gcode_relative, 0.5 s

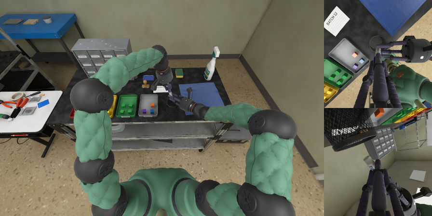R 569 -78 171, 66 73 -16, -75 63 -19, 25. L 574 -58 239, 6 -25 -97, -25 -94 23, 17. Camera 47 -3 790, 57 -1 -82, -3 -100 0

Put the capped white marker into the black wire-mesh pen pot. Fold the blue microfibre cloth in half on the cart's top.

T1 G91 G1 X0.0 Y0.1 Z0.0 A0.0 B0.0 C0.0 S0.0
T2 G91 G1 X-0.5 Y2.4 Z8.4 A0.0 B0.0 C0.0 S0.0
